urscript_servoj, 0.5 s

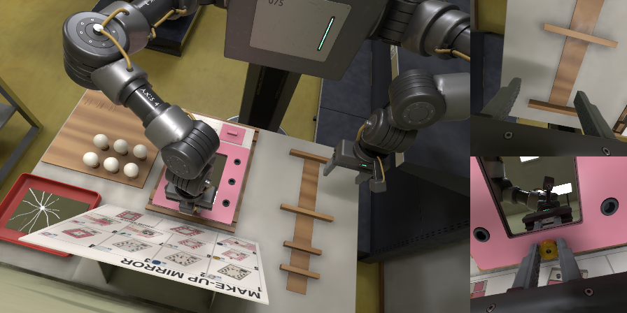R joints 100 19 -112 91 -70 9 -15, 555 -163 43, 0 0 -100, 5 100 0, 24. L joints 116 30 -112 129 -70 12 4, 420 201 132, 0 0 -100, -5 -100 0, 74. Torso joints 663. Base. Camera 779 -81 767, -48 0 -88, -18 98 10
servoj([1.7406, 0.3262, -1.9633, 1.5840, -1.2297, 0.1543, -0.2702]) # right
rq_move(199) # right
servoj([2.0279, 0.5206, -1.9529, 2.2507, -1.2164, 0.2168, 0.0694]) # left
rq_move(83) # left
set_torso([0.663])
set_base([0.000, 0.000, 0.0000])

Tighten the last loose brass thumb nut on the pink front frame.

servoj([1.7517, 0.3209, -1.9714, 1.5759, -1.2280, 0.1719, 0.8306]) # right
rq_move(254) # right
servoj([2.0343, 0.5211, -1.9503, 2.2490, -1.2182, 0.2266, 0.0679]) # left
set_torso([0.659])
